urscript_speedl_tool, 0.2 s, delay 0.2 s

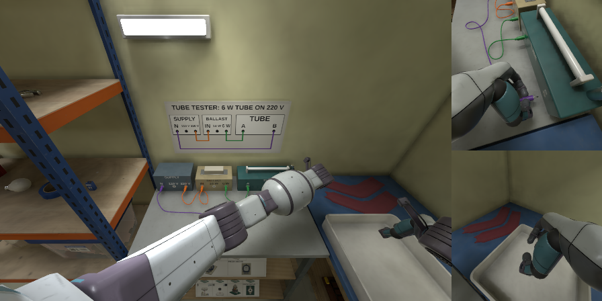R 565 556 319, -11 91 41, 96 0 27, 14, tips 24 34 133, 26 83 135, 9 54 92. L 342 702 600, 35 85 40, 92 -40 4, 0, tips 24 -43 133, 28 -69 136, 9 -56 78. Base. Head 17 35. Camera 736, 0 57 82, 100 0 0

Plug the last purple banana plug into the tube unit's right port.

speedl(in_tool([0.000, 0.000, 0.000, 0.00, 0.00, 0.00]), a=5) # right
rq_move(224) # right
set_thumb([0.000, 0.000, 0.000]) # right
set_index([0.000, 0.000, 0.000]) # right
set_middle([0.000, 0.000, 0.000]) # right
speedl(in_tool([-0.001, -0.002, 0.001, 0.02, -0.02, -0.03]), a=5) # left
rq_move(255) # left
set_thumb([0.000, 0.010, 0.002]) # left
set_index([-0.004, -0.007, 0.005]) # left
set_middle([0.000, 0.000, 0.000]) # left
set_base([0.000, 0.000, 0.00])
set_head([0.00, 0.00])
